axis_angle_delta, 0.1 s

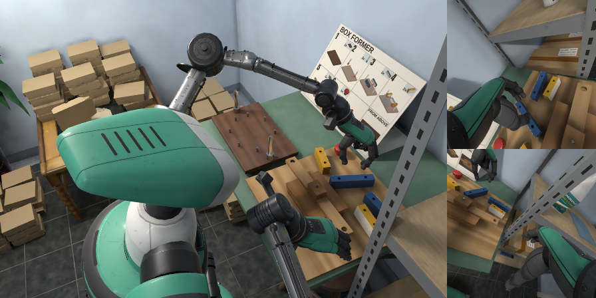R 381 -104 1006, 0 0 -100, 100 0 0, 96, tips 15 -12 123, 21 106 124, 4 106 125, -13 107 122, -28 104 102. L 605 151 954, -8 -12 -99, -89 46 1, 34, tips 16 -23 124, 23 -72 125, 6 -71 125, -10 -40 66, -22 -39 60. Base. Camera 165 -477 1743, 9 70 -71, 98 -20 -8

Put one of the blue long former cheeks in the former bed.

right position: -0.1 0.0 -0.1; index: 0.0 0.0 0.0; ring: 0.0 0.0 0.0
left position: 2.1 -2.4 -0.7; rotation: -0.04 -0.01 1.00 17.0; gripper: 3.4; thumb: 0.0 0.1 0.1; index: 0.1 0.0 0.0; middle: 0.0 -0.1 0.0; ring: 0.0 0.0 0.0; little: 0.0 0.0 0.0
base: 0.0 0.0 0.0
